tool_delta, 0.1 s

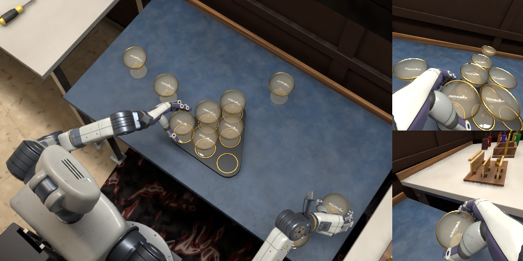R 361 1704 432, 30 73 62, 90 0 -44, 80, tips 15 -1 125, 21 95 125, 4 93 125, -13 89 121, -27 90 109. L -127 1691 726, 69 68 -25, -34 0 -94, 96, tips 15 13 123, 21 -106 124, 4 -106 126, -13 -106 122, -28 -101 104. Base. Camera 2560, -4 92 38, 100 5 0

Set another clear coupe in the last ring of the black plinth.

R508490491503500497485t501512501i500489501m500498499r500500500l500500500 L502500491501500499500t500500501i500500500m500500500r500500500l499497498 B500500500
